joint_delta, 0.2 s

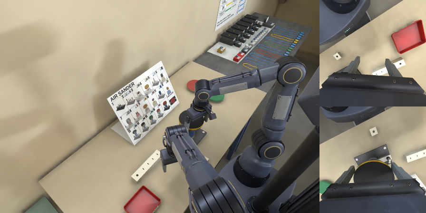R joints -36 13 -9 108 -17 69 53, 367 -105 172, 1 0 -100, 31 95 0, 109. L joints -17 7 10 119 -21 66 3, 325 133 149, 0 0 -100, 57 82 0, 75. Torso joints 480. Base. Camera 89 508 969, 44 -54 -72, -77 -63 -1

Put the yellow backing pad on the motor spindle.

R472524478480511499712491 B500500500
